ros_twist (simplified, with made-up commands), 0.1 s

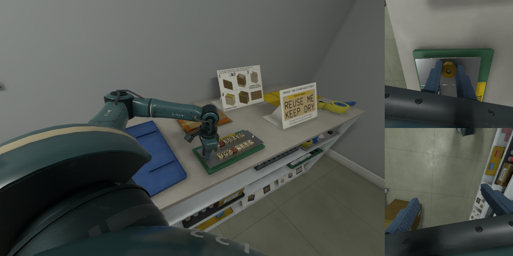R 306 -329 1148, 0 0 -100, 0 100 0, 110. L 412 286 916, 0 0 -100, 54 84 0, 25. Base. Head 44 38. Camera 91 60 1369, 57 55 -61, 70 -72 0

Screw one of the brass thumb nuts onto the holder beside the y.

right_twist: {linear: {x: 0.000, y: 0.000, z: 0.000}, angular: {x: 0.00, y: 0.00, z: 0.00}}
right_gripper: {position: 0.110}
left_twist: {linear: {x: -0.001, y: 0.001, z: 0.000}, angular: {x: -0.06, y: -0.06, z: 0.00}}
left_gripper: {position: 0.036}
cmd_vel: {linear: {x: 0.000, y: 0.000}, angular: {z: 0.00}}
head: {pan: 0.00, tilt: 0.00}
